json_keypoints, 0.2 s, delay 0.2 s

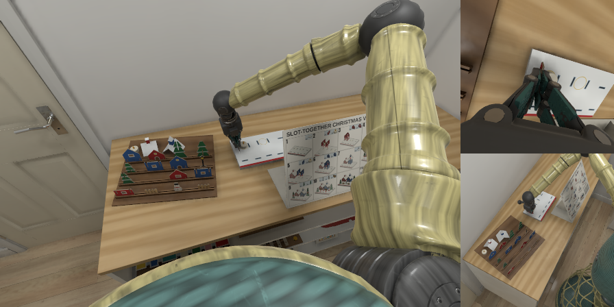R 728 -324 63, 3 -23 -97, -14 -96 22, 2. Base. Head -24 49. Camera 121 -32 741, 61 -26 -75, -40 -92 0
{"arm": {"points": [723.7, -296.3, 179.2, 729.4, -313.3, 60.0, 726.2, -334.9, 65.1]}, "base": [0.0, 0.0, 0.000], "head": [-0.411, 0.847]}

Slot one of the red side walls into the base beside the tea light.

{"arm": {"points": [719.3, -324.8, 178.6, 725.2, -322.6, 58.4, 722.3, -342.4, 59.5]}, "base": [0.0, 0.0, 0.001]}
